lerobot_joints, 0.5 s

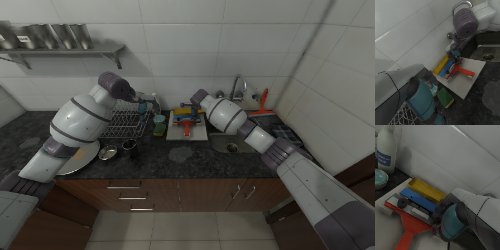R joints 77 21 -59 78 29 -75 48, 889 -54 74, -1 -1 -100, 100 -3 -1, 17, tips 22 40 152, 34 77 154, 8 79 154. L joints 62 41 -30 110 52 -85 15, 728 207 217, 0 0 -100, -91 42 0, 87, tips 22 -5 153, 30 -111 155, 6 -112 154. Torso joints 508. Base. Head 0 42. Camera 180 0 645, 74 0 -67, 0 -100 0
{"right_j1.pos": 76.5, "right_j2.pos": 21.4, "right_j3.pos": -58.5, "right_j4.pos": 77.7, "right_j5.pos": 29.1, "right_j6.pos": -74.5, "right_j7.pos": 48.2, "right_grip.pos": 15, "right_thumb_x.pos": 22.4, "right_thumb_y.pos": 40.3, "right_thumb_z.pos": 152.4, "right_index_x.pos": 33.6, "right_index_y.pos": 77.1, "right_index_z.pos": 153.6, "right_middle_x.pos": 8.4, "right_middle_y.pos": 78.8, "right_middle_z.pos": 153.5, "left_j1.pos": 62.4, "left_j2.pos": 41.3, "left_j3.pos": -30.4, "left_j4.pos": 109.7, "left_j5.pos": 51.8, "left_j6.pos": -85.2, "left_j7.pos": 15.4, "left_grip.pos": 73, "left_thumb_x.pos": 21.5, "left_thumb_y.pos": -4.6, "left_thumb_z.pos": 153.4, "left_index_x.pos": 29.6, "left_index_y.pos": -111.5, "left_index_z.pos": 154.9, "left_middle_x.pos": 6.0, "left_middle_y.pos": -112.0, "left_middle_z.pos": 154.4, "t1.pos": 507.7, "forward.pos": 0.0, "left.pos": 0.0, "turn_left.pos": 0.0, "pan.pos": -0.1, "tilt.pos": 42.1}

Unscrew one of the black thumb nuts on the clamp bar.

{"right_j1.pos": 77.1, "right_j2.pos": 24.7, "right_j3.pos": -58.3, "right_j4.pos": 76.4, "right_j5.pos": 43.8, "right_j6.pos": -63.6, "right_j7.pos": 24.2, "right_grip.pos": 15, "right_thumb_x.pos": 23.1, "right_thumb_y.pos": 40.1, "right_thumb_z.pos": 152.4, "right_index_x.pos": 33.7, "right_index_y.pos": 77.9, "right_index_z.pos": 154.2, "right_middle_x.pos": 8.4, "right_middle_y.pos": 79.8, "right_middle_z.pos": 153.5, "left_j1.pos": 62.4, "left_j2.pos": 41.3, "left_j3.pos": -30.5, "left_j4.pos": 109.8, "left_j5.pos": 51.7, "left_j6.pos": -85.3, "left_j7.pos": 15.4, "left_grip.pos": 73, "left_thumb_x.pos": 22.2, "left_thumb_y.pos": -3.7, "left_thumb_z.pos": 153.4, "left_index_x.pos": 29.5, "left_index_y.pos": -111.2, "left_index_z.pos": 154.9, "left_middle_x.pos": 6.0, "left_middle_y.pos": -111.3, "left_middle_z.pos": 154.4, "t1.pos": 507.7, "forward.pos": 0.0, "left.pos": 0.0, "turn_left.pos": 0.0, "pan.pos": -0.1, "tilt.pos": 42.1}
